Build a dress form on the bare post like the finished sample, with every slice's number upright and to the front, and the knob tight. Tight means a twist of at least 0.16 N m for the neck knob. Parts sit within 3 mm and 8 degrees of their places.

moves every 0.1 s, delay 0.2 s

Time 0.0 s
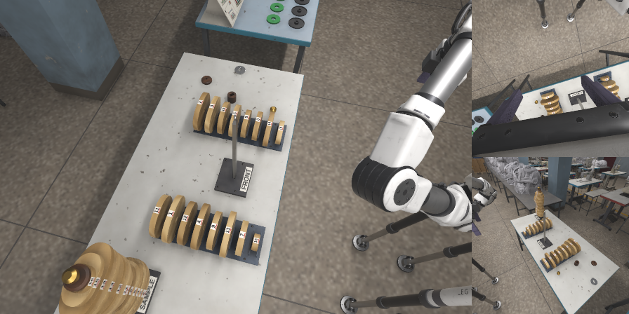C561 R620633370501600500467500406110e575618305

hold
B500499500
B501496501
B502491501
B503486502
B503482503
B504477504
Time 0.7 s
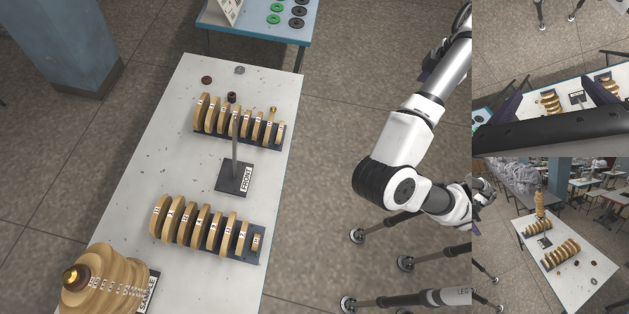C561 R620633371501600500467500406110e575618307

B505473504
B506469505
B506467505
B506463506
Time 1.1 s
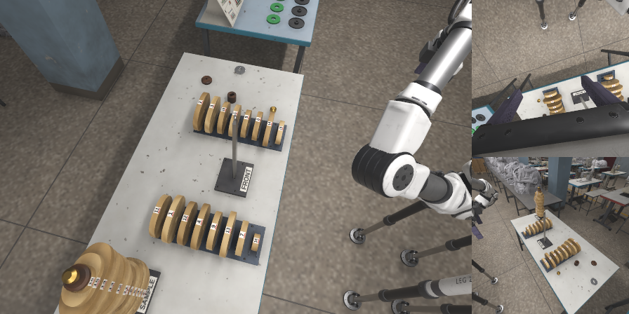C561 R620633379501600500468500405110e576618314

B507460506
B508458507
B509456507
B509455507
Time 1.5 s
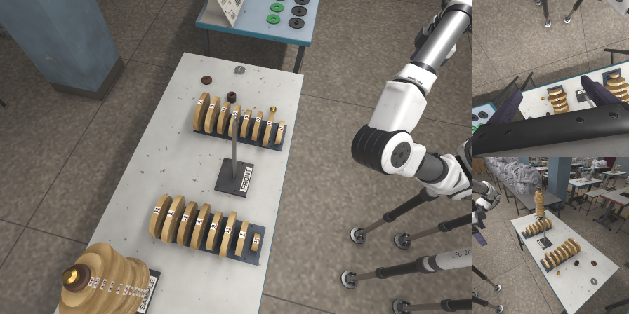C561 R621633392501600500469500405110e579618326

B509453507
B508453507
B509452508
B509453508
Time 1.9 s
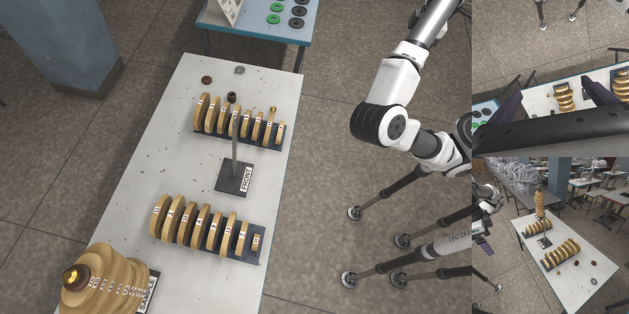C561 R622633409501600500471500404110e580618342

B509454507
B508455507
B508457507
B508459507
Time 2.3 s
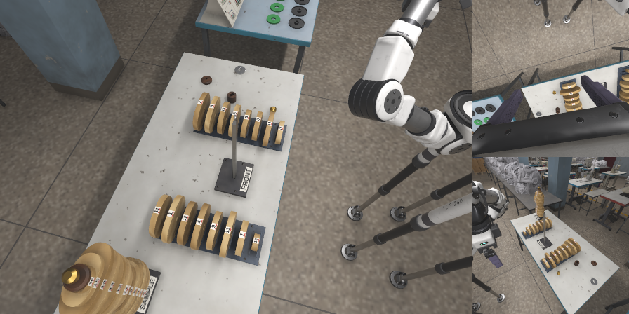C561 R622633426501600500473500404110e582618358

B507461506
B506464505
B506468505
B505472504
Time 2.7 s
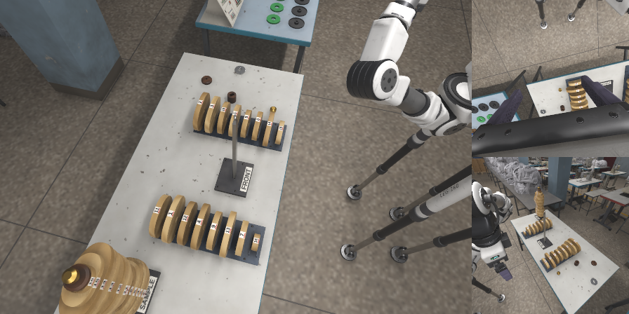C561 R622633440501600500475500403110e584618373

B505475504
B504479503
B503483503
B502488502
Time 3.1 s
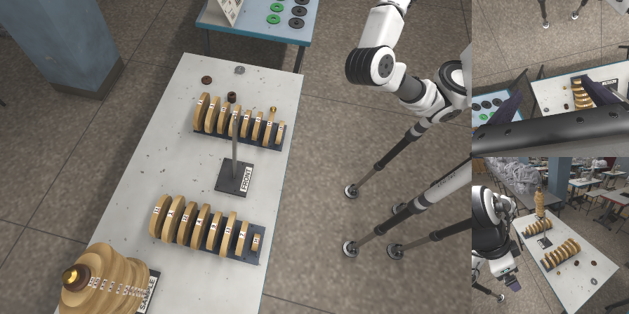C561 R622633452501600500476500403110e585618383

B501493501
hold
hold
hold
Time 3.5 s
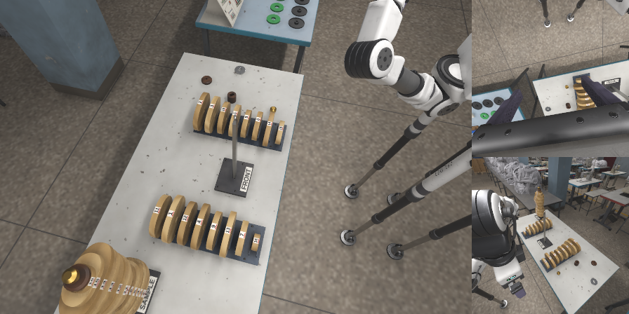C561 R622633457501600500477500403110e585618388

hold
hold
R500499500
R500493500e500493500
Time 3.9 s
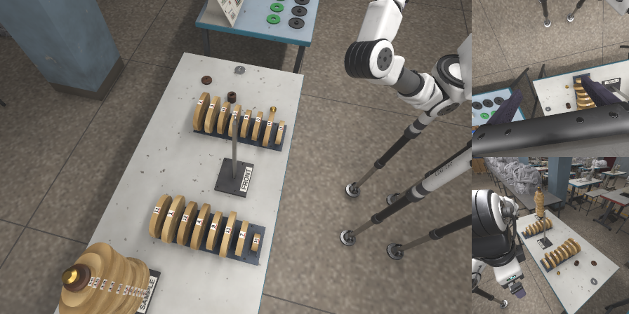C561 R622633457501600500477500403110e585618388

R500485500e500484500
R500477500e500477500
R500475500e500476500
R500476500e500477500
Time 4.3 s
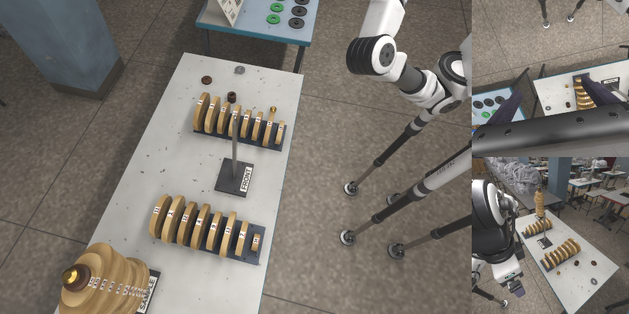C561 R622629457501600500477500403110e585615388

R500482500e499480500
R500490500
hold
hold
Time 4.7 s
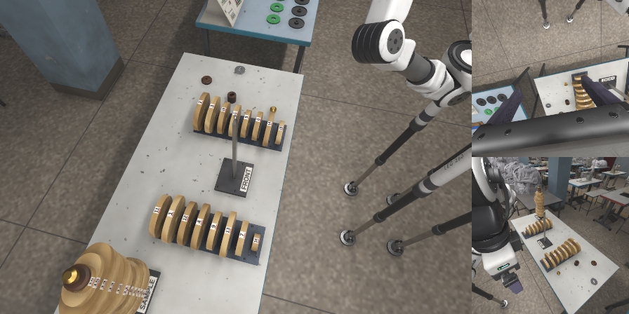C561 R622620457501600500477500403110e585606388

hold
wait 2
R500501501
R501502503501500498500
R503504505502499495500e498504498
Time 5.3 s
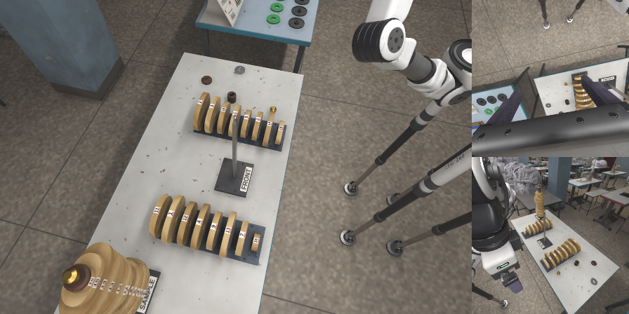C561 R622620457501600500477500403110e585605388

R505506508503499492500e498505496
R506507511504498489500e497506495
R507508515505498487500e495510495
R508509518506496484500e494512494
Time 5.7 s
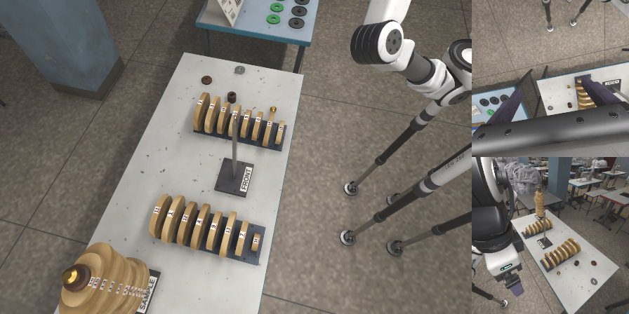C561 R623621459506600502478504403110e584606388

R509509521507495481500e494515493
R510506524509494479500e493517492
R509504528510493477500e493519491
R507501531511491475500e493520490
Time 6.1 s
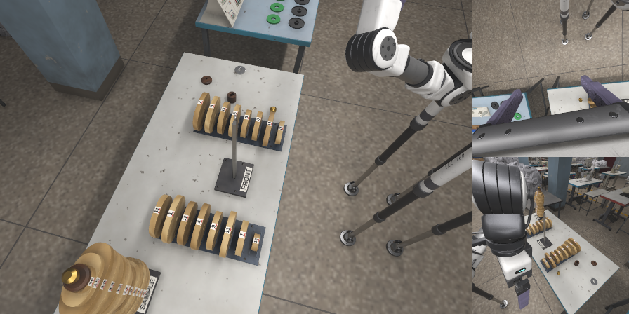C561 R627625466527596511485516402110e582611385

R504499534512488472500e493523488
R499495536513486471500e493525487
R492492538513484470500e493527487
R483489540514481469500e494529487
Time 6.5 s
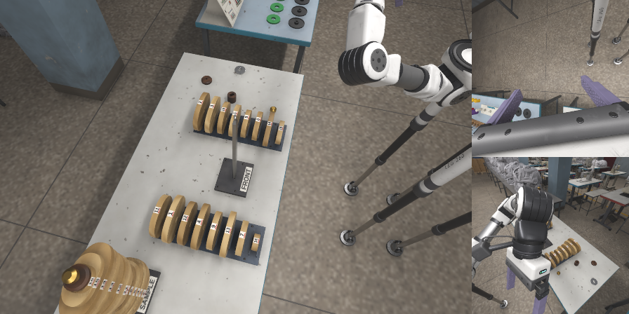C561 R630626479554579530505533406110e580619382

R473488541514479468500e495531485
R462488540513476467500e497530484
R450491539512473467500e498531484
R439496535511471467500e499533484
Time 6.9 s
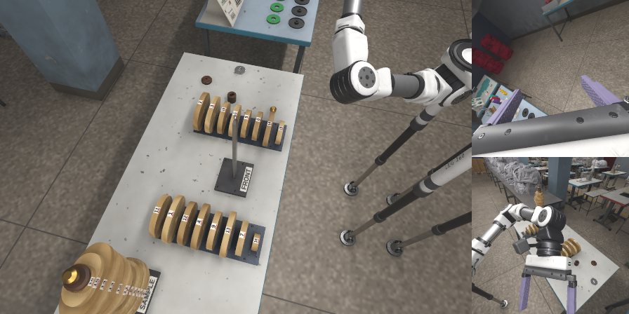C561 R625622492569549554537540416110e577630377

R428504530510469467500e500535485
R418513524508467467500e502534484
R411525517505465468500
R408537510503465470500
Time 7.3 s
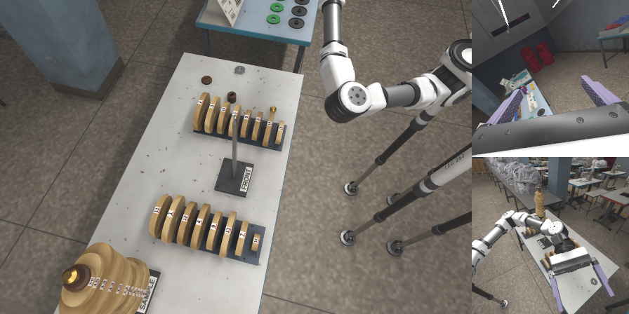C561 R600620508552503585583521449110e577642371

R406547505501464473500
R404557503499463478500
R404564501495462483500e499520508
R409572496492463486500e498520512
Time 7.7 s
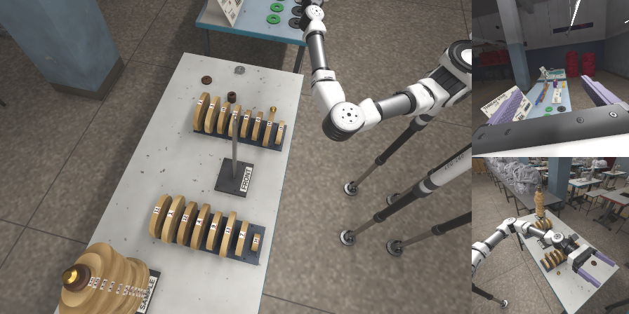C561 R564633513504485599599484494110e578656367

R418579489488465488500e498518513
R429583481486467489500e498518514
R440583474484469490500e498514514
R451582469483471491500e499515513
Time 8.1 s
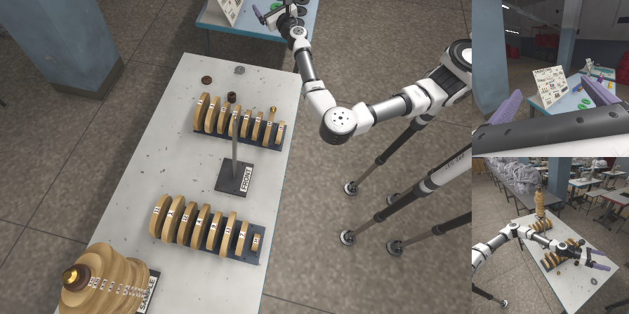C561 R528661511454498589584466543110e578665371

R461577465482474492500e500514511
R471572463482477492500e500513511
R479565463482479493500e500511511
R486558465483481494500e500510511
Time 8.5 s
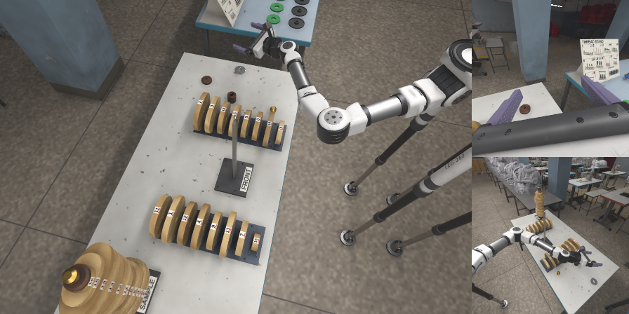C561 R509689500427520566559469575110e577671375

R491549467485484495500e500509509
R495541470487487496500e500507508
R497533474489489496500e501507506
R499525480490492497500
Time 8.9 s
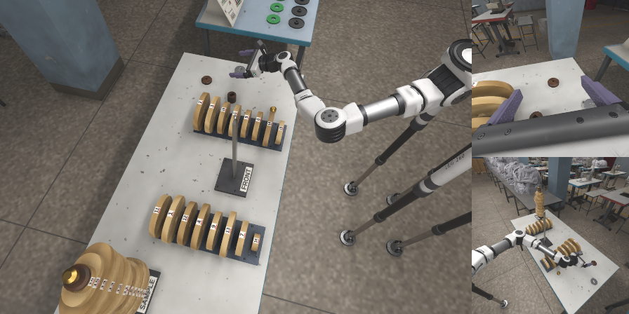C561 R501717484415541534531487594110e577676379

R500518485493494498500
R500511491496496498500
R500506495498498499500
hold
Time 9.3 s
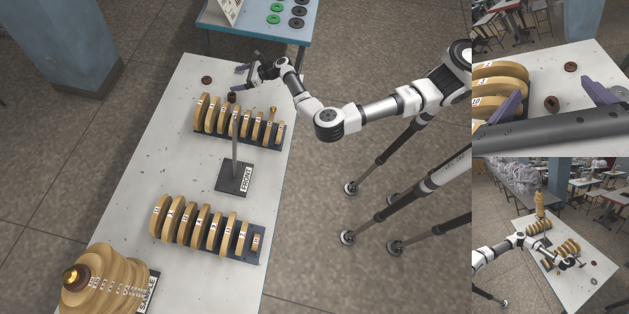C561 R500728475414548517519498598110e578678381

hold
hold
R499504500500500499460
R498510500500501498460
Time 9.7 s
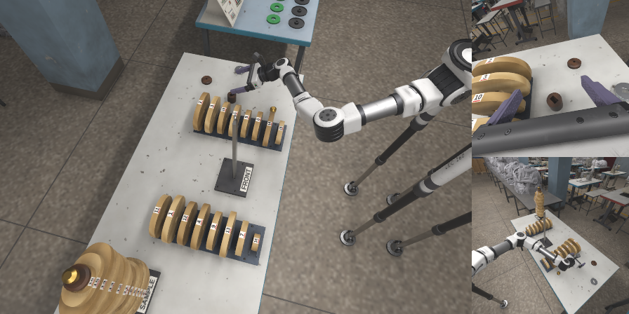C561 R500730474414549515517500598110e578678381

R495521499499502497460
R493529499499503496500
R492532499499503495460
R492530499499503496472
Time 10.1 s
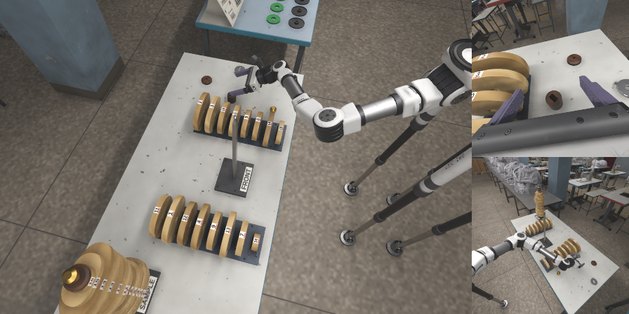C561 R499735474416552516519500598098e578679382

R494526499500502497500
R497522500500502498500
R499519500
R500519500
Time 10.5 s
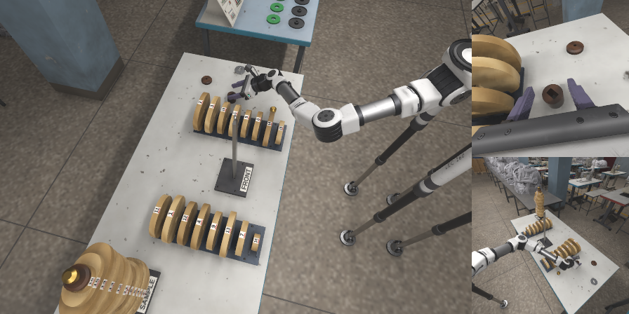C561 R496747473420556519522500598062e579683384

R500517500
R499513500
R499507500
R500503500
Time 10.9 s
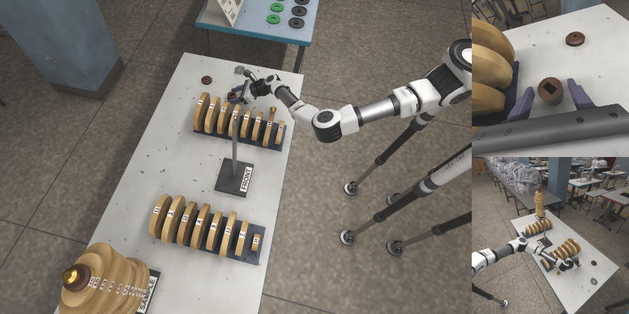C561 R496754473420557519523500597062e580687386

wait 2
R500500500500500500460
R500500500500500500460
R500500500500500500460
R500500500500500500460
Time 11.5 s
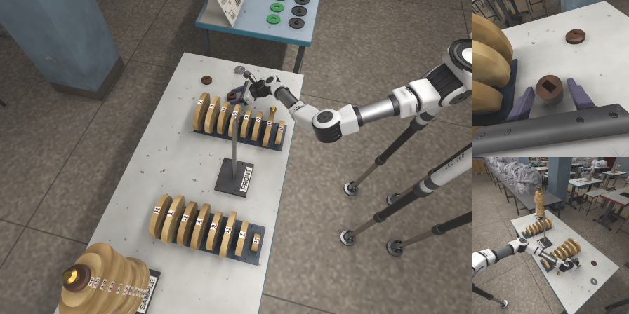C561 R496755473420557519523500597062e580688387

R500500500500500500460
R500500500500500500490
R500500500500500500490
R500500500500500500490
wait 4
R500494500
R500488501
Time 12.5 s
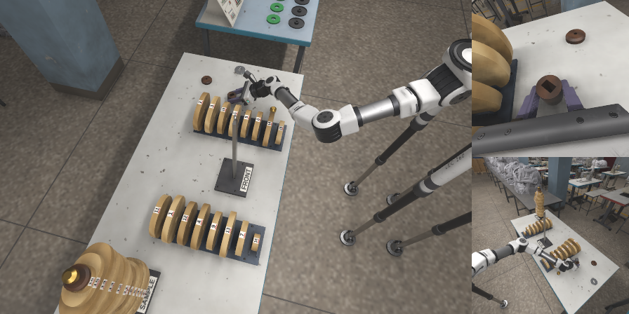C561 R496755473420557519523500597041e580688387

R500477501
R501468500
R501456499
R501449498500499500500
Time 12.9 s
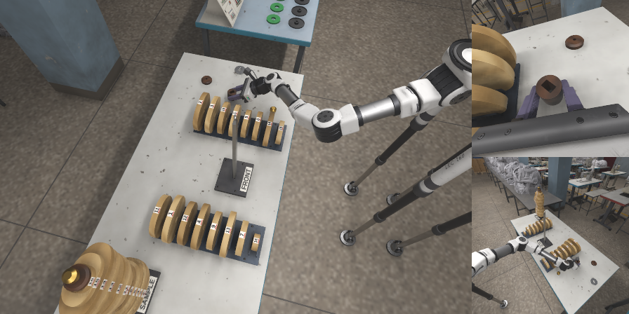C561 R496749474420557519523500597041e579686386

R501445493500498500500
R501445486500496500500
R501447478500494500500
R501449472500492500500
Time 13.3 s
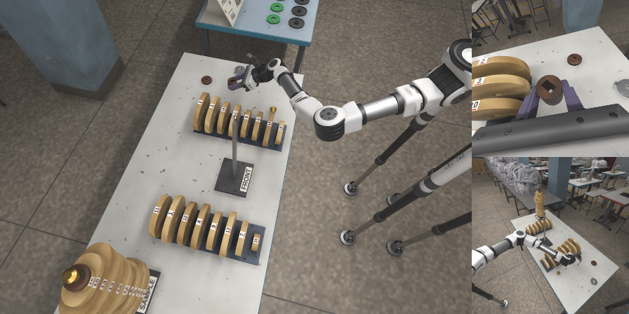C561 R496729472420557518521500598041e577676380

R502453466500490500500e501472479
R503457462500488500500
R503461459499487500500
R503463456499486500500
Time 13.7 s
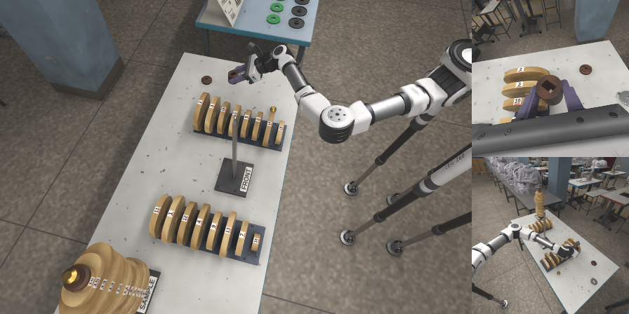C561 R498709460418557509510499599041e577665372

R503462455500486500500
R502461455500486500500
R502460454500486500500
R501461454500485500500
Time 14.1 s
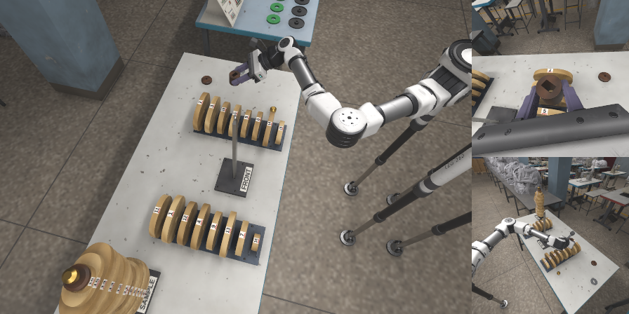C561 R500693443418557493492500600041e580656363

R502461455500486500500
R503461456500486500500
R504461457500486500500
R504461458500486500500e510478487
